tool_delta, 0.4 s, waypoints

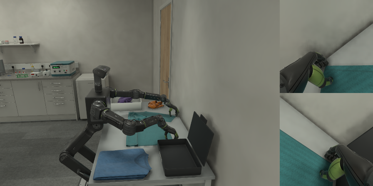R 238 835 1383, 3 100 0, 100 -3 3, 44, tips 15 17 124, 21 77 125, 4 76 125, -13 77 121, -28 79 109. L 341 834 1857, 3 100 1, -100 3 -3, 44, tips 15 -17 125, 21 -76 125, 4 -76 126, -12 -77 121, -28 -79 109. Base. Camera 852, -1 30 95, 100 2 0

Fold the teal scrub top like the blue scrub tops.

R500500504500500500499t501501500i500500500m500500500r500500500l500500500 L501500505500500500499t500501500i500500500m500500500r500500500l500500500
